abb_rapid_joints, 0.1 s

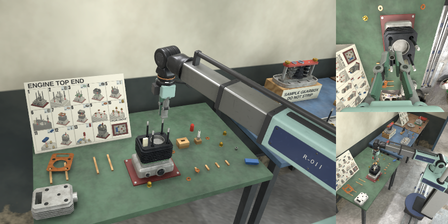R joints -19 94 137 142 0 -94 109, 746 239 252, -1 0 -100, -100 0 1, 11. Torso joints 698. Base. Camera -109 606 850, 77 -35 -54, -36 -93 8
MoveAbsJ [-18.9,94.0,137.4,141.8,0.2,-94.3,108.9], vmax, fine, tool0;
g_MoveTo 11.3;
Set_torso [698.3];
Set_base [0.0,0.0,0.0];

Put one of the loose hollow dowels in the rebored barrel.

MoveAbsJ [-18.7,93.6,138.1,142.4,0.1,-93.6,108.6], vmax, fine, tool0;
g_MoveTo 0.2;
